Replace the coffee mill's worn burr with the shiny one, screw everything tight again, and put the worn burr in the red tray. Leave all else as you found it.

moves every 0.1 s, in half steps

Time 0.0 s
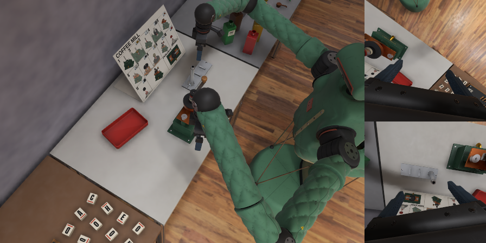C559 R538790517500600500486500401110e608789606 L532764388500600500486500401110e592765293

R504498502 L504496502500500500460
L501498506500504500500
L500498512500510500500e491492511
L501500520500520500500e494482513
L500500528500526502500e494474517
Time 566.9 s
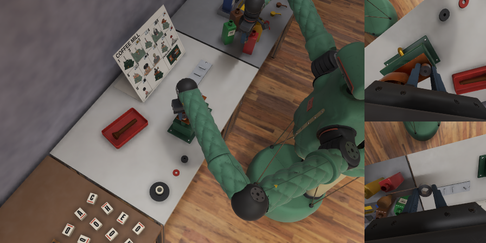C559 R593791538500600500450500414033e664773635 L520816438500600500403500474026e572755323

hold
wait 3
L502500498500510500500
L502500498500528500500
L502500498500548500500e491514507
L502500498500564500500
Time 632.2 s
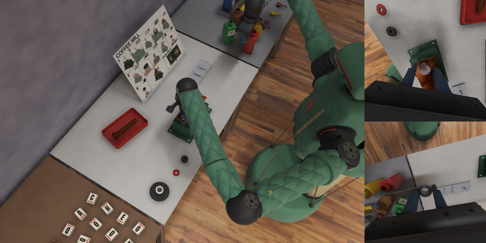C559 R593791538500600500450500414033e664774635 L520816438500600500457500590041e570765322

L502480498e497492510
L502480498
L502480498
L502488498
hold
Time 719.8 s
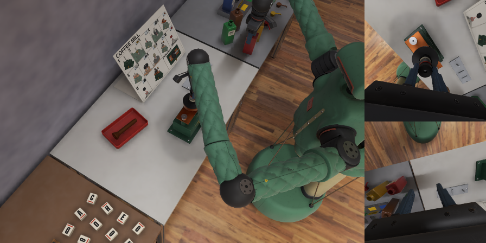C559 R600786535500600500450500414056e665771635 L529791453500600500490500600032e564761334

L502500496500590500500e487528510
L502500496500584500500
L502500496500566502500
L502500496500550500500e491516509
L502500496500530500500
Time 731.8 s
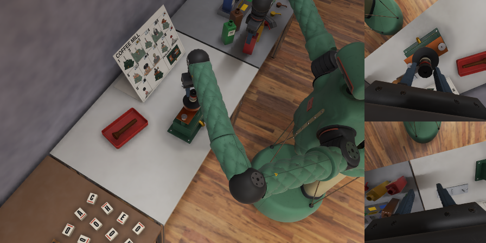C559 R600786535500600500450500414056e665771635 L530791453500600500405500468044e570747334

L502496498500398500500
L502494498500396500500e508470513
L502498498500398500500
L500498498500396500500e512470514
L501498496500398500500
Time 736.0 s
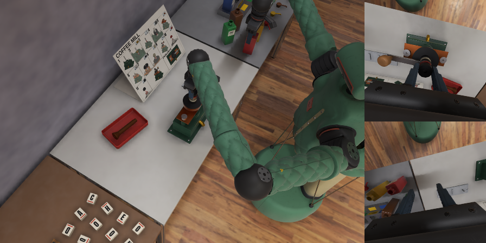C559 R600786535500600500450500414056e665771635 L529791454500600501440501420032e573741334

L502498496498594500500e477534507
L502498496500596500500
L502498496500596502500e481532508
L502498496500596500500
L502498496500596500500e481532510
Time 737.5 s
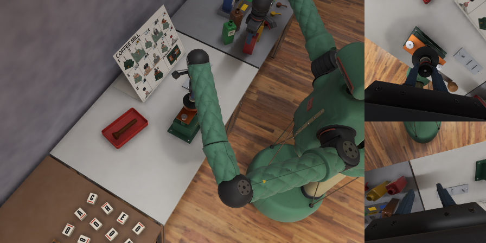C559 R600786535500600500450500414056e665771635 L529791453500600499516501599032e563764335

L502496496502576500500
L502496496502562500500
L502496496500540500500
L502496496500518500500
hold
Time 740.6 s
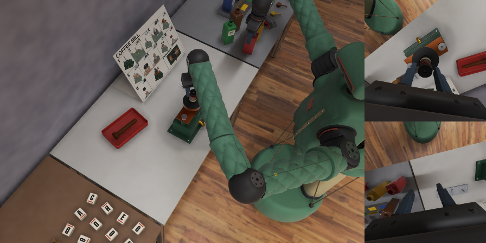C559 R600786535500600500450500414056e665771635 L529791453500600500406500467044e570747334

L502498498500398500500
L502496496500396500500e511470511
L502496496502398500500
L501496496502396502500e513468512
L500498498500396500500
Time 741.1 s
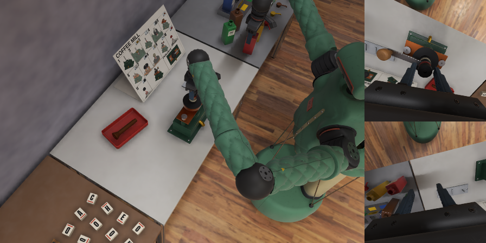C559 R600786535500600500450500414056e665771635 L529791453500600500472500404044e575738335

L502496498500396500500e512468518
L502496498500398500500
L502496496500396500500e514464518
L500498498502400500500
L502496498502398502500e518462520
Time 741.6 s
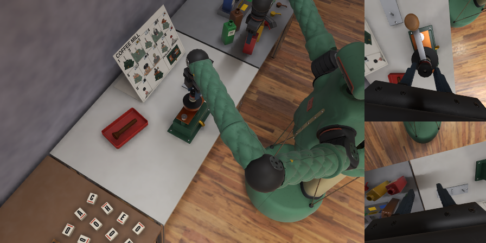C559 R600786535500600500450500414056e665771635 L529791454500600500562500422044e580728337

L502498496500402500500
L502496496500412500500e515468524
L502498496500428500500
L502496498500444502500
L502496498500470500500
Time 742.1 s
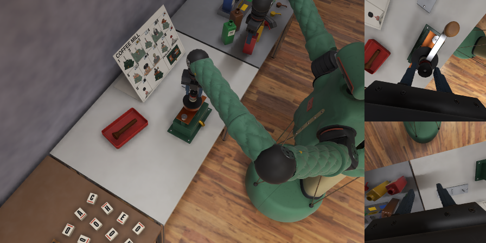C559 R600786535500600500450500414056e665771635 L529791453500600500598500480044e585719341

hold
L501498496
hold
hold
hold
L502498498500500500460
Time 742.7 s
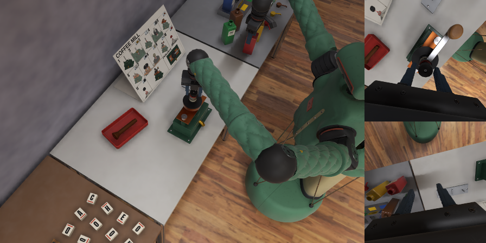C559 R600786535500600500450500414056e665771635 L529791453500600500599500489044e586719341

L502498498500500500460
L502498498500500500460
L502496496502500500490
L502496496502500500490
L502496496500500502490
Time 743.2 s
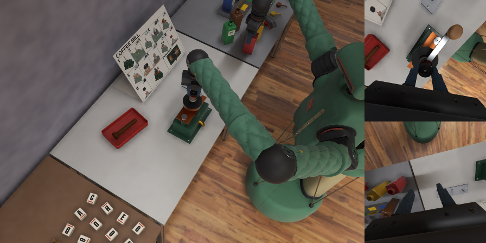C559 R600786535500600500450500414056e665771635 L529791453500600500599500489032e586719340

L502496498500510502500
L502498498500526500500e485512506
L502498498500544500500
L502498496500558500500
L502498496500572500500e474536497
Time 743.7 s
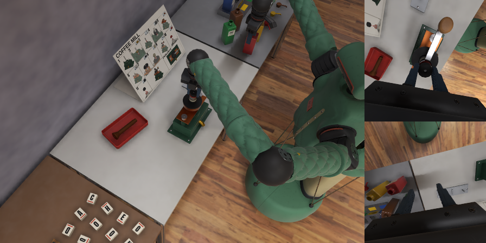C559 R600786535500600500450500414056e665771635 L529791453500600500592500460032e583722339

L502498496500580500500
L502498498500582500500
L502498498500584500500e472538498
L502498498500582500500
L502498496500582500500e476536501
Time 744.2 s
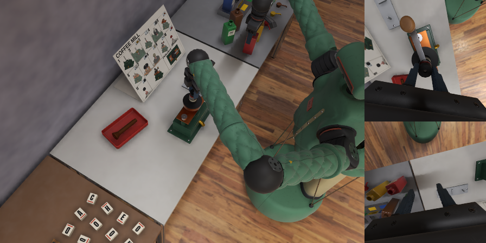C559 R600786535500600500450500414056e665771635 L529791454500600500539500408032e578731336

L502498496500584500500
L502498496500584500500e477536503
L502498496500584500500
L502496496500584500500e477534503
L502496496500584500500
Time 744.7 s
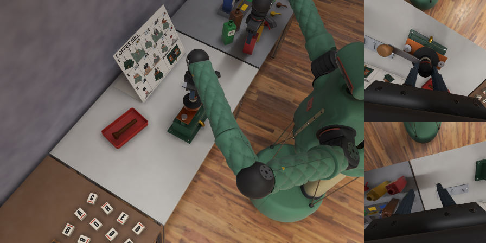C559 R600786535500600500450500414056e665771635 L529791454500600500463500407032e574739335

L502496496500584500500e479532505
L502496496500584500500
L502496496500584500500e481532506
L502496496500584500500
L502496496500584500500e481530508
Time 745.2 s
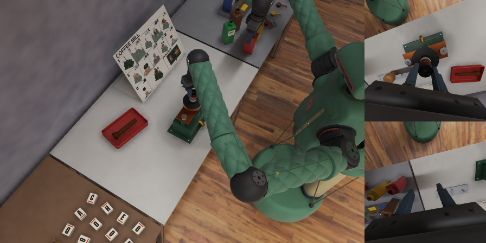C559 R600786535500600500450500414056e665771635 L529791454500600500409500459032e570747334

L502496496500584500500
L502496496500584500500e483530508
L502496496500584500500
L502496496500584500500e485528508
L502496496500580500500
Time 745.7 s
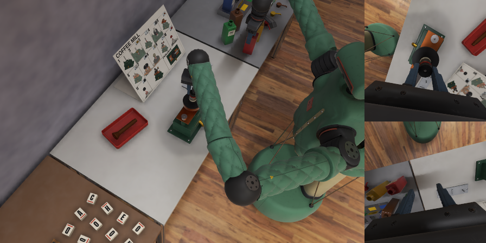C559 R600786535500600500450500414056e665771635 L529791453500600500407500536032e567753334

L502496496500574500500
L502496496500566500500e487522510
L501496496500554500500
L501496496500534500500
L501496496500516500500
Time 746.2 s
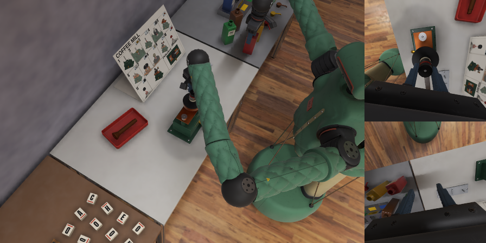C559 R600786535500600500450500414056e665771635 L529791453500600500438500578032e565758334

hold
hold
L502496496500506500500
L502496496500512500500
L502496496500518500500
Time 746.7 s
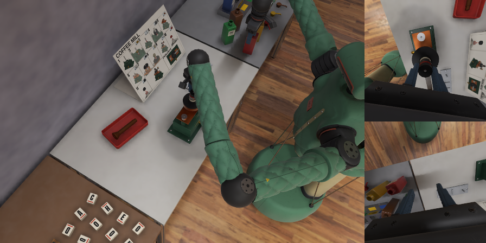C559 R600786535500600500450500414056e665771635 L529791453500600500443500582032e565759334

L502496496500522500500
L502496496500526500500e495506509
L502496496500526500500
L502496496500526500500
L502496496500526500500
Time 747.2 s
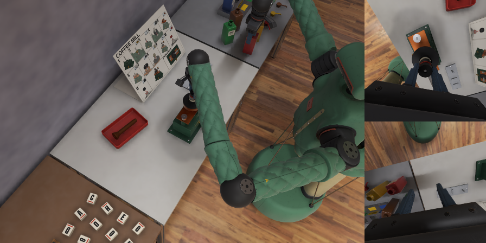C559 R600786535500600500450500414056e665771635 L529791453500600500462500592032e565760334

L502496496500522500500
L502496496500518500500
hold
hold
L504496497500508500500
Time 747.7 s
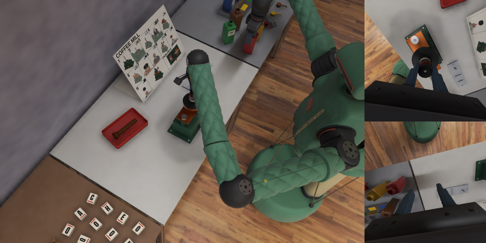C559 R600786535500600500450500414056e665771635 L529791453500600500471500596032e564761334

L504496497500512500500
L504496497500516500500
L504496497500516500500
L504496497500516500500
L504496497500516500500e495502509
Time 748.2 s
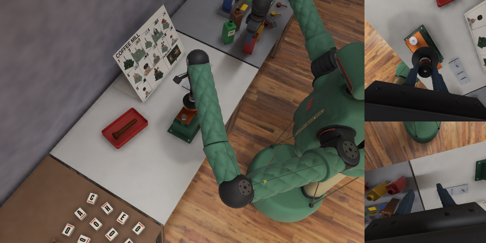C559 R600786535500600500450500414056e665771635 L529791453500600500480500598033e564762334

L502496496500516500500
L502496496500512500500
hold
hold
L504496497500504500537
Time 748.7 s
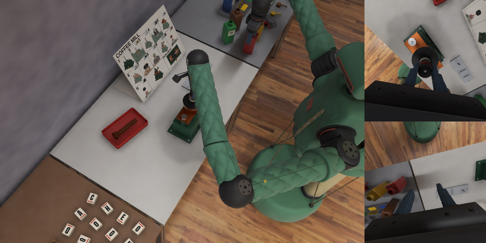C559 R600786535500600500450500414056e665771635 L529791453500600500486500599033e564762334

hold
hold
hold
hold
hold
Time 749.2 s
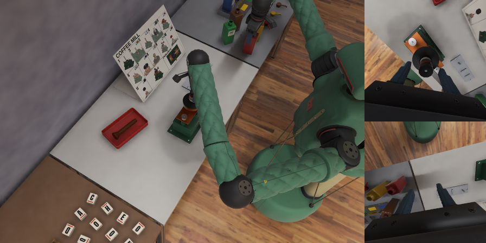C559 R600786535500600500450500414056e665771635 L529791453500600500488500599070e564762334

L502496498
L502484498
L502470498
L502456498
L502446496
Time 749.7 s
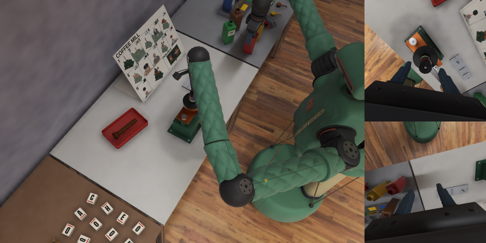C559 R600786535500600500450500414056e665771635 L529787453500600500488500599070e564760335

L504444484500494500500e507476505
L504450468500486500500e522458489
L502470450500478500500e532458470
L502488438500470500500
L501504430500468500500e524502451
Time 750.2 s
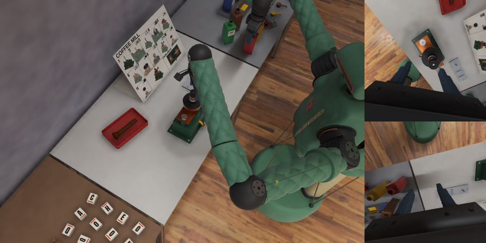C559 R600786535500600500450500414056e665771635 L530777444500600500472500596070e571751328

L501508432500470500500
L503506432500470500500
L503508432500468500500
L503506432500468500500e526510455
L503506432500468500500
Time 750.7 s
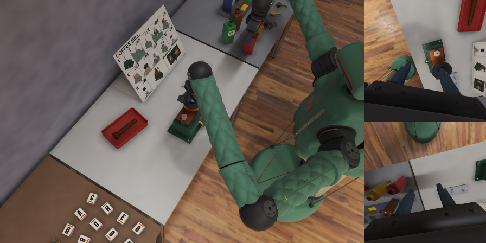C559 R600786535500600500450500414056e665771635 L529779426500600500446500584070e579754313

L503508430500468500500
L503510432500470500500
L501508432500470500500e527514461
L503506432500468500500
L503504432500468500500
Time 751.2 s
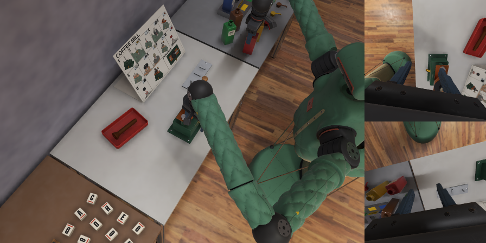C559 R600786535500600500450500414056e665771635 L530782408500600500423500564070e588757300

L503506432498468500500
L501508430498468500500e531514464
L502508434500470500500
L504506434500470500500
L504508434500470500500
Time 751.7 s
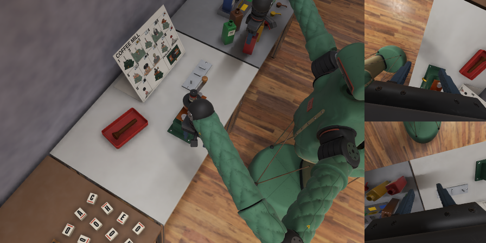C559 R600786535500600500450500414056e665772635 L530785390500600500408500540070e598762289

L504506436500470500500
L503506442500472500500e525512475
L502504454500478500500
L502500468500486500500
L500500482500492500500
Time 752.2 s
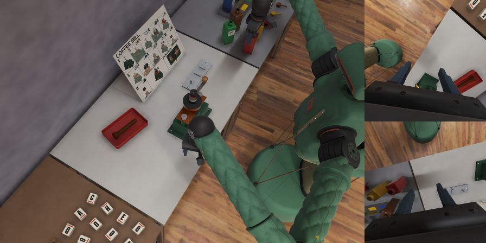C559 R600786534500600500450500414056e665771635 L530787376500600500402500518070e606766281

L501498496
hold
hold
hold
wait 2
L504496502
